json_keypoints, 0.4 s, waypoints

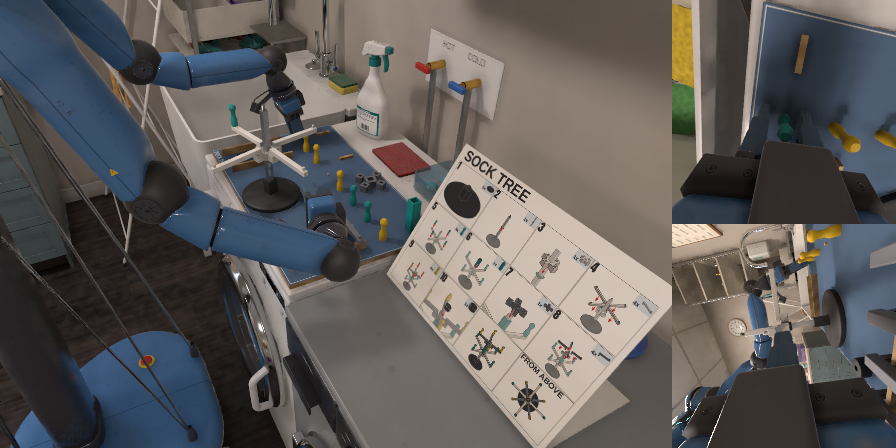R 509 -177 976, 18 98 0, 0 0 -100, 0. L 649 226 883, 26 0 -97, -1 -100 0, 36. Base. Camera 174 -983 1570, 35 71 -62, 90 -44 0
{"right": {"points": [488.2, -295.0, 975.9, 509.5, -176.9, 986.1, 509.5, -176.9, 966.1]}, "left": {"points": [617.8, 225.7, 999.0, 648.5, 197.9, 882.9, 648.9, 253.9, 883.1]}, "base": [0.0, 0.0, 0.000]}

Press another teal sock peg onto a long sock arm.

{"right": {"points": [487.9, -294.8, 976.0, 509.2, -176.7, 986.2, 509.2, -176.7, 966.2]}, "left": {"points": [617.3, 226.5, 998.9, 648.1, 216.6, 882.9, 648.3, 236.6, 883.0]}}
